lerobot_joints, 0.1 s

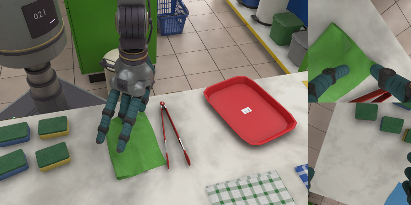R joints 43 26 3 97 -23 46 -96, 522 -663 276, 0 0 -100, 34 94 0, 202, tips 0 -119 232, 37 116 235, 0 116 235, -37 116 235. L joints -13 73 9 83 -45 38 -30, 695 -124 42, 1 -4 -100, -10 99 -4, 46, tips 0 38 232, 37 -164 206, 0 -36 234, -37 -165 206. Torso joints 237. Camera 1102 -657 797, -37 58 -72, 85 53 0
{"right_j1.pos": 43.0, "right_j2.pos": 26.1, "right_j3.pos": 3.0, "right_j4.pos": 97.2, "right_j5.pos": -23.1, "right_j6.pos": 45.6, "right_j7.pos": -96.0, "right_grip.pos": 100, "right_thumb_x.pos": 0.0, "right_thumb_y.pos": -119.1, "right_thumb_z.pos": 232.0, "right_index_x.pos": 36.8, "right_index_y.pos": 116.4, "right_index_z.pos": 234.7, "right_middle_x.pos": 0.0, "right_middle_y.pos": 116.4, "right_middle_z.pos": 234.7, "right_ring_x.pos": -36.8, "right_ring_y.pos": 116.4, "right_ring_z.pos": 234.7, "left_j1.pos": -12.6, "left_j2.pos": 72.9, "left_j3.pos": 8.9, "left_j4.pos": 82.6, "left_j5.pos": -44.9, "left_j6.pos": 38.2, "left_j7.pos": -29.6, "left_grip.pos": 23, "left_thumb_x.pos": 0.0, "left_thumb_y.pos": 38.3, "left_thumb_z.pos": 231.7, "left_index_x.pos": 36.8, "left_index_y.pos": -164.3, "left_index_z.pos": 206.4, "left_middle_x.pos": 0.0, "left_middle_y.pos": -35.5, "left_middle_z.pos": 234.3, "left_ring_x.pos": -36.8, "left_ring_y.pos": -164.7, "left_ring_z.pos": 206.3, "t1.pos": 236.6}

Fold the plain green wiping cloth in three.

{"right_j1.pos": 43.0, "right_j2.pos": 26.1, "right_j3.pos": 3.0, "right_j4.pos": 97.2, "right_j5.pos": -23.1, "right_j6.pos": 45.6, "right_j7.pos": -96.0, "right_grip.pos": 100, "right_thumb_x.pos": 0.0, "right_thumb_y.pos": -119.0, "right_thumb_z.pos": 232.1, "right_index_x.pos": 36.8, "right_index_y.pos": 116.3, "right_index_z.pos": 234.7, "right_middle_x.pos": 0.0, "right_middle_y.pos": 116.3, "right_middle_z.pos": 234.7, "right_ring_x.pos": -36.8, "right_ring_y.pos": 116.3, "right_ring_z.pos": 234.7, "left_j1.pos": -12.5, "left_j2.pos": 73.2, "left_j3.pos": 8.8, "left_j4.pos": 82.4, "left_j5.pos": -45.0, "left_j6.pos": 38.1, "left_j7.pos": -29.6, "left_grip.pos": 23, "left_thumb_x.pos": 0.0, "left_thumb_y.pos": 39.0, "left_thumb_z.pos": 231.5, "left_index_x.pos": 36.9, "left_index_y.pos": -163.3, "left_index_z.pos": 206.9, "left_middle_x.pos": 0.0, "left_middle_y.pos": -35.5, "left_middle_z.pos": 234.4, "left_ring_x.pos": -36.9, "left_ring_y.pos": -164.6, "left_ring_z.pos": 206.5, "t1.pos": 236.6}
